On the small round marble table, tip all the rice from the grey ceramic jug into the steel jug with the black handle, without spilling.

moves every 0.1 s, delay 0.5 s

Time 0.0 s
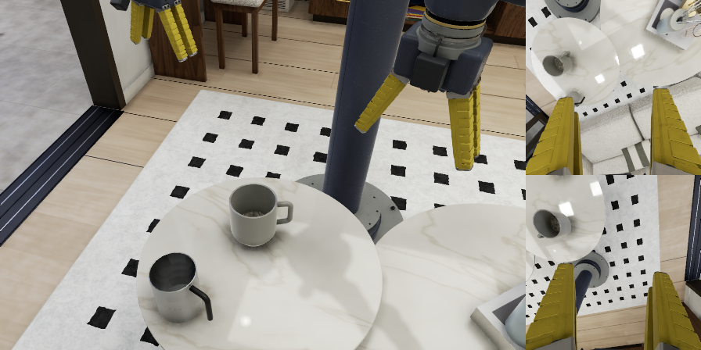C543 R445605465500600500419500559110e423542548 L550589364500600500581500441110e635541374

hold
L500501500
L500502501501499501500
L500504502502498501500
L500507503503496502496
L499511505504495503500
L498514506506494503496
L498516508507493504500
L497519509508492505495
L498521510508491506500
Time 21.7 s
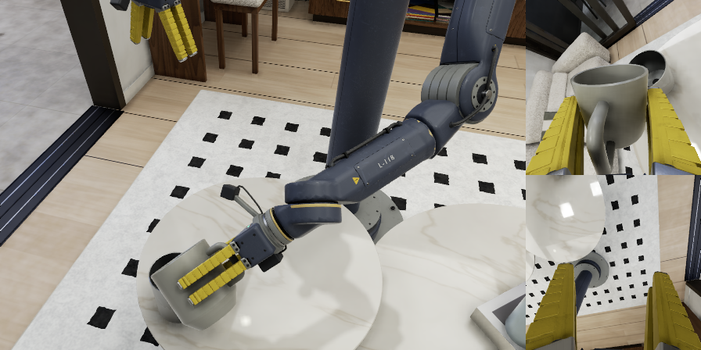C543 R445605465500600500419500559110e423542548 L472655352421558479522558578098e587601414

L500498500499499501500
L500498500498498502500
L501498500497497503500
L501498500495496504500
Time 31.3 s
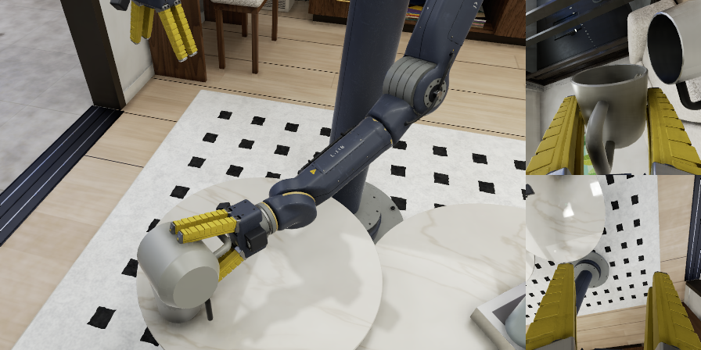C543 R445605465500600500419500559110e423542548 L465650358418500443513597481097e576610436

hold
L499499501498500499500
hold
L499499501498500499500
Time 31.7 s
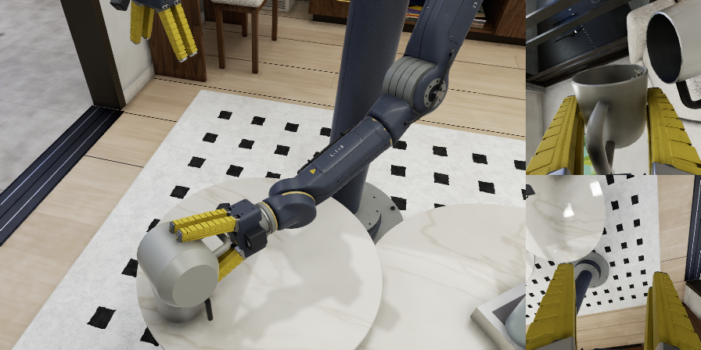C543 R445605465500600500419500559110e423542548 L465650358418500443514597479097e576611437

L499499501498500499500
L499499501498501499500
L499499501498501499500
hold
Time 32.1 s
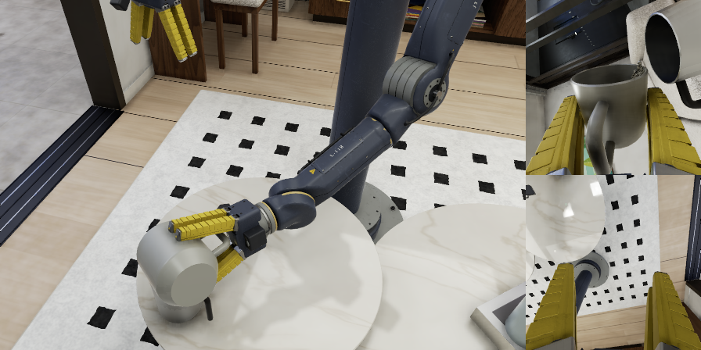C543 R445605465500600500419500559110e423542548 L464650358417500444515596478097e576610436

L499498501498500499500
hold
L500499501498500499500
L500499501498500499500
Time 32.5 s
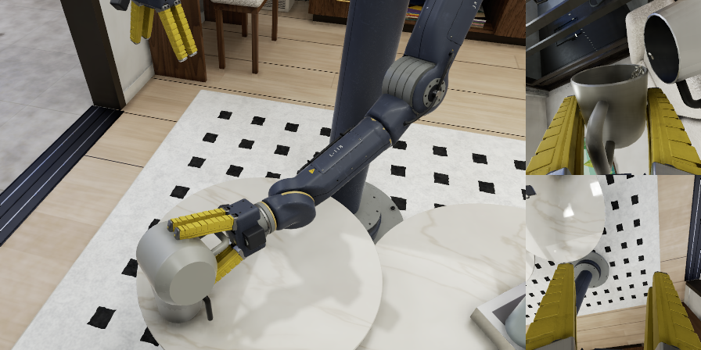C543 R445605465500600500419500559110e423542548 L464650359417499444516595475097e576610436

hold
L499499501499501499500
L499499501498501498500
L499499500
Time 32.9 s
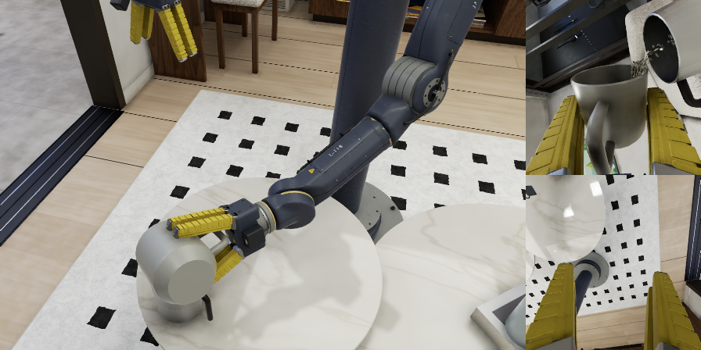C543 R445605465500600500419500559110e423542548 L464649359417499445517595473097e576610436

L499499500498500499500
hold
hold
L500499501499500500500
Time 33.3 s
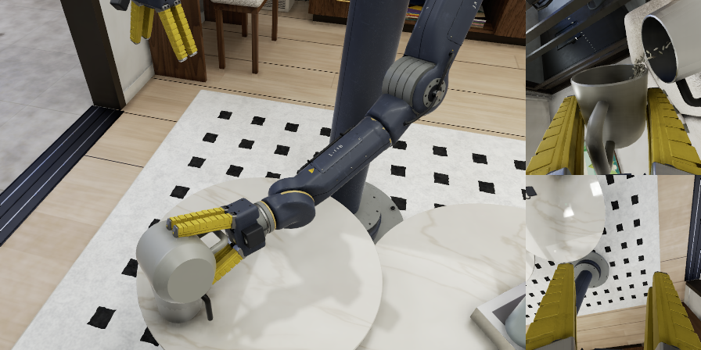C543 R445605465500600500419500559110e423542548 L464650359416500445519594471097e576610436

hold
hold
hold
hold
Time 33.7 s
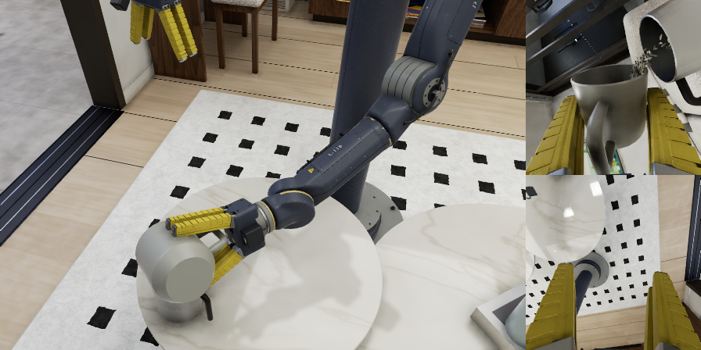C543 R445605465500600500419500559110e423542548 L463650359416500445520593469097e575610436

hold
L499499500499501499500
L498499500498501499500
L499499500498501499500
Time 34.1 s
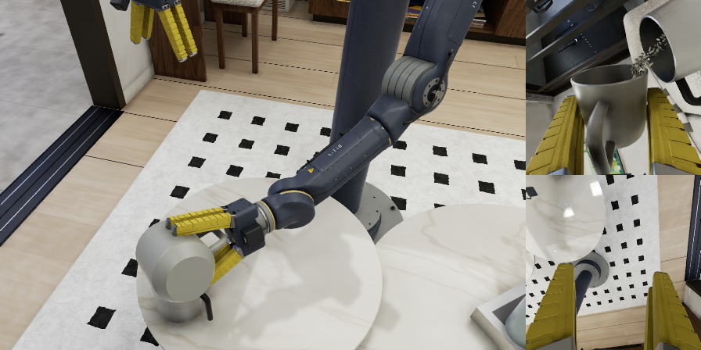C543 R445605465500600500419500559110e423542548 L463650360416500445520593469097e575610436

L499499500498500499500
L500499500498500498500
L499499501
L500499501498501499500
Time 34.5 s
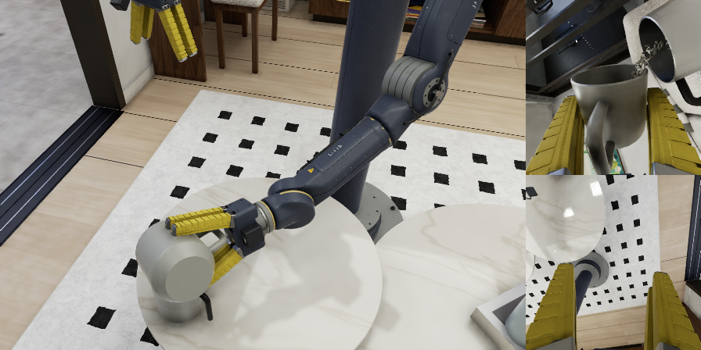C543 R445605465500600500419500559110e423542548 L463650360416500446520593469097e575610436

hold
L500499501498500499500
L499499501498500499500
L499499502498501499500
